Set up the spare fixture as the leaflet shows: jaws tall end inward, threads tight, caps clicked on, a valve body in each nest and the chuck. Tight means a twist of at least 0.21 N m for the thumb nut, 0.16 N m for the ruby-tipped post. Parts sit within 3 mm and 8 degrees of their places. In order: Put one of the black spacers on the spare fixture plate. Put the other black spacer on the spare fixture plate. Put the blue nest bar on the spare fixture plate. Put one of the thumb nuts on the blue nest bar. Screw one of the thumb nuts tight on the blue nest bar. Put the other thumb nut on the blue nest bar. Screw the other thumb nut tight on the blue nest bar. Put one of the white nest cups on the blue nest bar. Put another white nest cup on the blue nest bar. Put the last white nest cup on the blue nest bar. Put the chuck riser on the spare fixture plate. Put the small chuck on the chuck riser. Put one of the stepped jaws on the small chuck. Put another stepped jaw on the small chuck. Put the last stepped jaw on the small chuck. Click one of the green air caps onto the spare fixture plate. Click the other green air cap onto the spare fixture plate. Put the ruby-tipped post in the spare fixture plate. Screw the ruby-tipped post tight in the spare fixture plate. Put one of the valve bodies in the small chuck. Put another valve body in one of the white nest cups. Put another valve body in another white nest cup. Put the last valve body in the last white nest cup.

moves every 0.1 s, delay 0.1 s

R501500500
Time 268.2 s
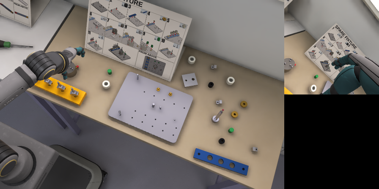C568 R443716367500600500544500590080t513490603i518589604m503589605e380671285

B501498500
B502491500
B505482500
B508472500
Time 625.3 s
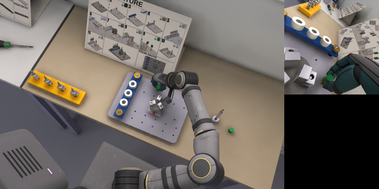C568 R519770369498600495430503571011t511528604i516553605m504552604e549711278

R500503500
R500503500
R500503500
hold
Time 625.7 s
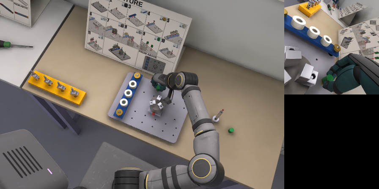C568 R519771369498600495430502571011t511528604i516553605m504551604e549712278

R500503500
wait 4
R500504500
hold
R500505500
hold
R501506500
hold
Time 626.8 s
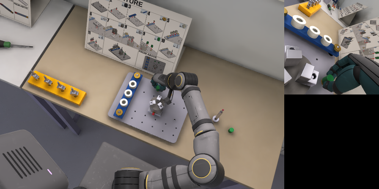C568 R519771369498600495430502571011t511528605i516552604m504551604e549712278

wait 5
R500505500
R500506500
hold
R500507500
hold
R500507500
hold
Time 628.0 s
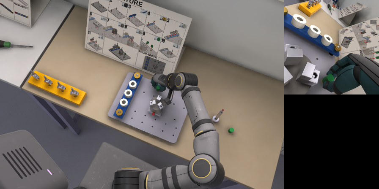C568 R519772369498600495430502571011t510528604i516552604m504551603e549712278

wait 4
R500503500
R500502500
R500501500
R500500500
R500500500
R500499500
R500499500
hold
R500499500
hold
hold
hold
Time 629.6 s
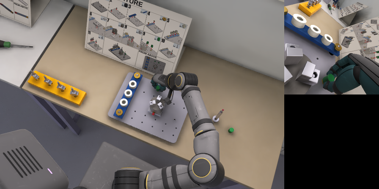C568 R519772369498600495430502571011t510528605i516552604m504551604e549712278

hold
R500499500
hold
R500498500
hold
hold
R500498500
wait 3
Rt501507498i500498499m500497499
Rt499500500i500499500m500499500
Rt500499500i500501500m500501500
Rt500499500i500502500m500502500
Rt500499500i500503500m500503500
Rt500498500i500503500m500503500
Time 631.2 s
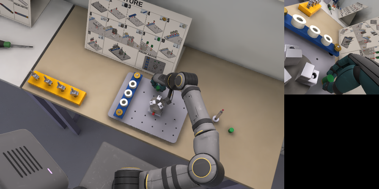C568 R519771369498600495430502571015t510526605i516554605m504553604e549712278

Rt502489499i500509500m500509500
Rt502490500i501508501m500508501
Rt502493500i501505501
hold
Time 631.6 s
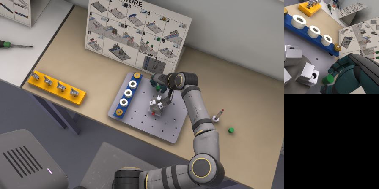C568 R519771369498600495430502571034t512516605i517563606m504562605e549712278

R500500500t501500500
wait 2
R500496500
R500491500500501500500
R500484500
R500478500
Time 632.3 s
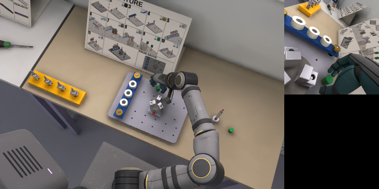C568 R519770369498600495430503572034t512516605i517563606m504562605e549711278

R502470498500501500500
R506466495500503500500
R515466487501506500500
R524470478501509500500
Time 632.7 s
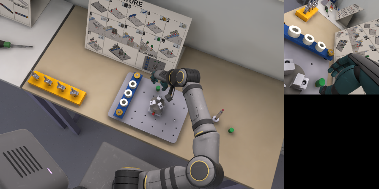C568 R521759368498600495432502574034t512516605i517563606m504562605e547707275

R534476470502511499500
R540481464502512499500e494498453
R543486461502513499500
R543489460502514499500
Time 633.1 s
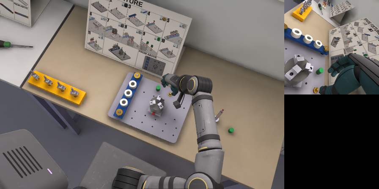C568 R533752357499600498443501582034t512516605i517563606m504562605e545706261

R541492459502515499500
R540494458501515499500
R539498456500515499500
R539501455500515500500e484507461
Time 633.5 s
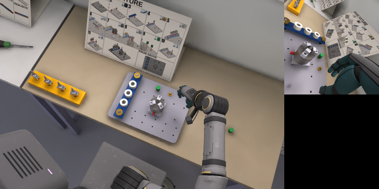C568 R544750345499600500455499589034t512516605i517563606m504562605e542706249

R538503455500515500500
R538504456500515500500
R539505458499515500500
R542506460499515500500
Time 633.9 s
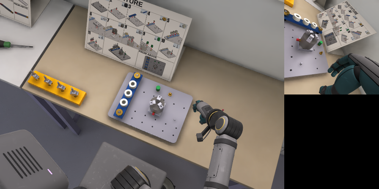C568 R557751331500600501471499596034t512516605i517563606m504562605e536709236

R547507466499514500500e494508486
R551509473499513500500
R554512482499511500500
R555515490499510499500
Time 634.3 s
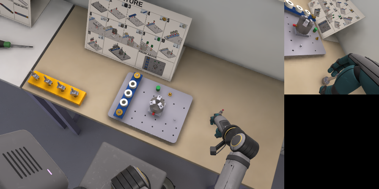C568 R572753320499600500486499599034t512516605i517563606m504562605e533711231

R552518500500508499500
R546522509500506499500
R534524518
R523525524500502499500
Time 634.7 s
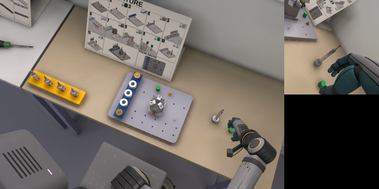C568 R588759319499600500495500600034t512516605i517563606m504562605e539714235

R512526521
R506525515
R502522508
R501517504
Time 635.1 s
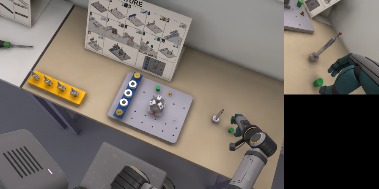C568 R593768325500600500496500600034t512516605i517563606m504562605e545717241

R500511502
hold
hold
hold
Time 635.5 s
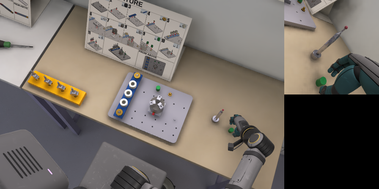C568 R593771326500600500496500600034t512516605i517563606m504562605e546719241

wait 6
R499502500
R498505500
R498508500
R498510500
R499510501
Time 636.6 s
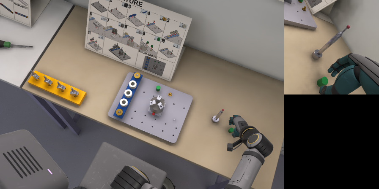C568 R592773326500600500496500600034t512516605i517563606m504562605e546719241

R499509501
R499507501499500500500
R500505500
hold
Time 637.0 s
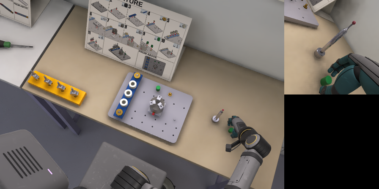C568 R592776326500600500496500600034t512516605i517563606m504562605e546720240

hold
R500500501
hold
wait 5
Rt502514500i501490500m500489500
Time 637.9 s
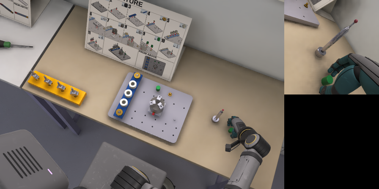C568 R592777326500600500496500600034t512516605i517563606m504562605e546720241

Rt502515500
Ri500489500m500490500
hold
Rt500507499i500495499m500494499
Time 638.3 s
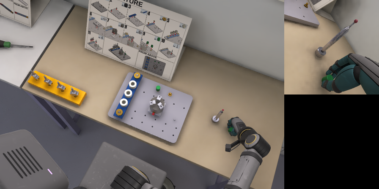C568 R592776326500600500496500600012t514528605i518553606m504553606e546720241

Rt500511497i500493498m500492498
R500500501t500516495i500492497m500491497
Rt500518494i499491497m500490496
Rt499519493i499491496m500489494
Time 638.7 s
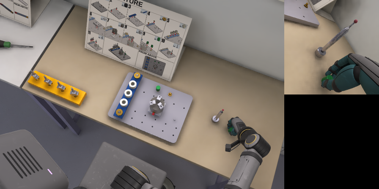C568 R592776326500600500496500600010t514528605i518551605m503551606e546720241

Rt499520492i498491496m501489493
hold
hold
Rt496504499i501500501m501499501
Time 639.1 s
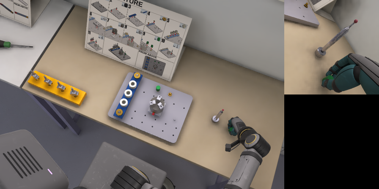C568 R592776326500600500496500600008t514529605i517550605m502551605e546720241

Rt496506498i502500501m502498501
Rt496507498i501505500m503497501
Rt497509496i499509499m502493498
Rt498511496i496509499m501490496
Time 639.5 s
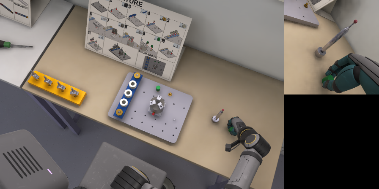C568 R592776326500600500496500600012t511529605i518553605m505554608e546720241

Rt499512495i497503498
Rt500513495i499497499
Rt500514495i501495500
hold
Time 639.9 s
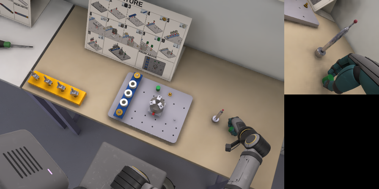C568 R592776326500600500496500600012t511530604i516556604m505555607e546720241

hold
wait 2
R499497500
R499493499
R499486498
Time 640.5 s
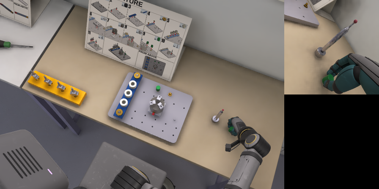C568 R592776326500600500496500600012t511530604i517555605m506555607e546720241

R499480497t498502500i499497500
R497474495i499495500
R494470493500499501500t499504500i499494499
R485468490500497501500t501509499i500497499
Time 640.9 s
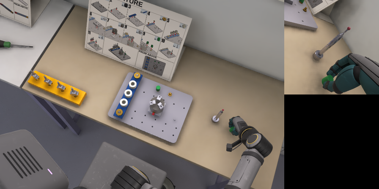C568 R591771325500600500496500600013t510527605i516553605m506553607e544718240

R476468487500495501500t502514497i500500499
R465471485500493500500t503519494i501503499e479492479
R457473486500491500500
R452478493500489500500
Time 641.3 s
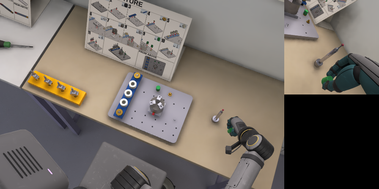C568 R585761321500600500492500600012t511528606i516552604m506552607e539714236

R450482503500489500500t499502499i499499501
R449488514500489501500t499502498i499497501
R450492522500490501500t499504498i499494501
R451495528500490501500t500509496i499497500
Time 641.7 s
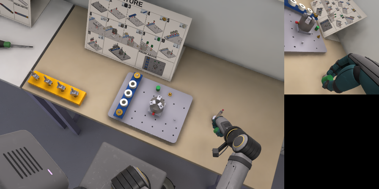C568 R569754320501600500481500598013t511527605i516554605m506552607e533712231

R453496532500491501500t501513496i500500499
R456498537500491500500t502517495i500502499e509491518
R460500540500491501500
R465502545500492500500
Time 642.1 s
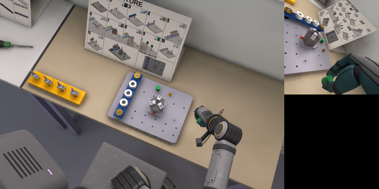C568 R554753330500600500470500596012t512528604i516553605m506552607e534708234

R470504548500492500500
R473505551501493500500
R475507551501494501500
R477509548503495501500
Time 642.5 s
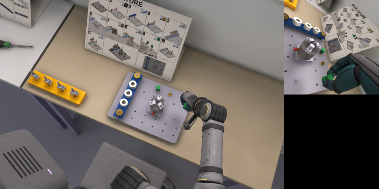C568 R542754347500600499461501592012t513530604i516555605m506554607e540704250

R478513542505495502500
R481518533508497503500
R484523523510498504500
R489525514509500504500
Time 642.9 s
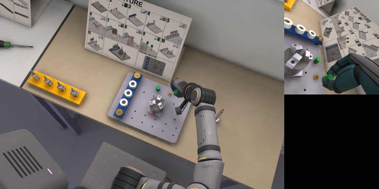C568 R535757359498600503456496590012t513530604i516555605m506554607e543704258

R493524507507500503500
R497520503504500501500
R499515501
R500509500
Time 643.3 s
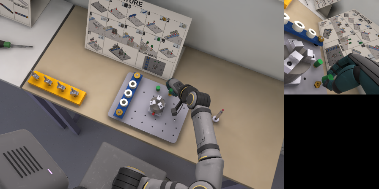C568 R532765363494599512456487589012t513530604i516555605m506554607e546708259

R500505500
hold
hold
hold
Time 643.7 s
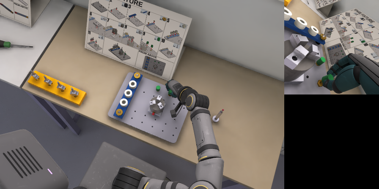C568 R532768363495599512456487589012t513530604i516555605m506554607e547709259

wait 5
R500499501500500496500
R499499501501500492500
R498500501501500490500
R498501500501500491500
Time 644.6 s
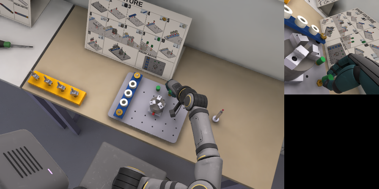C568 R532767363500599513456488589012t513530604i516555605m506554607e546708259

hold
R500502500500500497500
R500502500
R500503500
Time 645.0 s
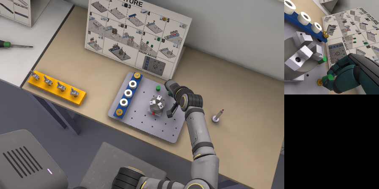C568 R532768363506599513455491589012t513530604i516555605m506554607e543704259

R500503500
R501504500
hold
R500503501
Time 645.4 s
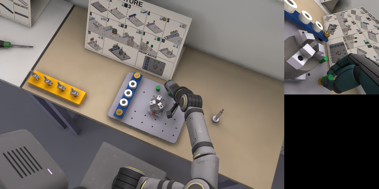C568 R532769363506599513455491589012t513530604i516555605m506554607e543704259

R500501501
hold
hold
R500501500
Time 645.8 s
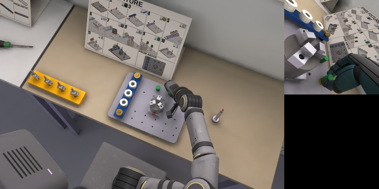C568 R532770363506599513455491589012t513530604i516555605m506554607e543704260

R500502500
R500503500
R501504501
R500504501
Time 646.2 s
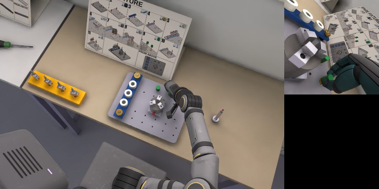C568 R532770363506599513455491589012t513530604i516555605m506554607e543704260

R500504501
R500504500
Rt498501500i500497499
R500505500t497502500i500495499
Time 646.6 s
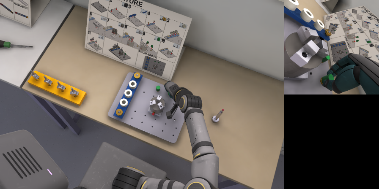C568 R532771363506599513455491589011t513530604i516555605m506554607e543704260

R500506500500500500500t497503500i500494499
R501506500t498507499
R501505499t499511498
R501505499t500514496i501498500
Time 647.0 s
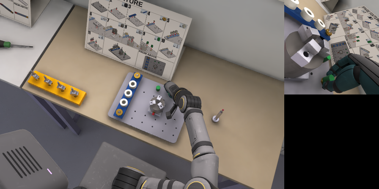C568 R532772363507599514455490589012t511527606i516552604m505552606e544704260

hold
hold
Rt500504498i498502500
Rt500506496i497502499
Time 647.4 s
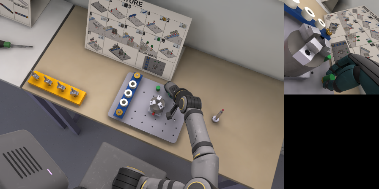C568 R532772363507599514455490589011t510529605i518553605m505552606e544704260

Rt501508495i497502498
Rt502511495
Rt502513496i499500499
R500502500t502513497i500499501
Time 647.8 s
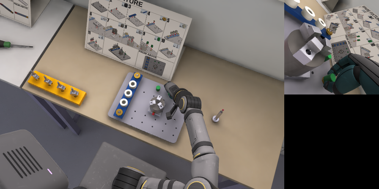C568 R532773363507599514455491589011t511529603i515555603m505552606e544704260

hold
hold
hold
Rt501506499i501499500m500495499
Rt500500499i500500499m500499500
